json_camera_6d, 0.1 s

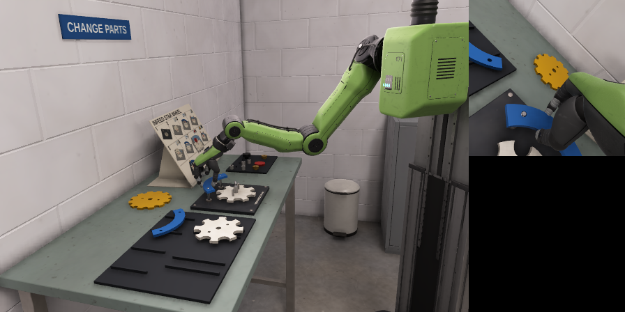R -95 96 1262, 8 94 34, -99 4 10, 13, tips 15 27 124, 15 65 125, 6 45 63, -10 43 56. Base. Camera 512, -5 -96 -29
{"arm": {"position": [-0.095, 0.096, 1.262], "rotation": [-0.082, 0.341, -0.937, -0.994, 0.043, 0.103], "gripper": 0.013, "thumb": [0.015, 0.027, 0.124], "index": [0.015, 0.065, 0.125], "middle": [0.006, 0.045, 0.063], "ring": [-0.010, 0.043, 0.056]}, "base": [0.000, 0.000, 0.000]}

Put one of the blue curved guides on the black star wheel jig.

{"arm": {"position": [-0.094, 0.102, 1.264], "rotation": [-0.082, 0.340, -0.937, -0.994, 0.044, 0.103], "gripper": 0.000, "thumb": [0.018, 0.061, 0.110], "index": [0.022, 0.030, 0.108], "middle": [0.006, 0.045, 0.063], "ring": [-0.010, 0.043, 0.056]}, "base": [0.000, 0.000, 0.000]}
